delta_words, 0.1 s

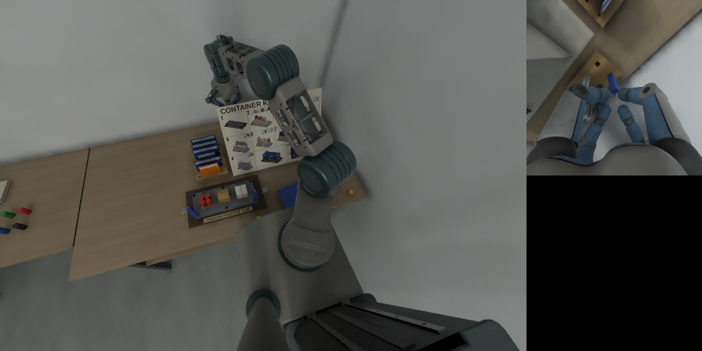R -160 630 698, -5 98 20, -25 -20 95, 24, tips 0 -22 157, 21 0 157, 0 22 157, -22 0 157. Base. Head -17 62. Camera 785, 0 88 47, 100 0 0

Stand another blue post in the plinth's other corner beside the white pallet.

R left 3 down 26 away 5 tipaway 0 close 1t500501500i500500500m500500500r501500500 B500500500
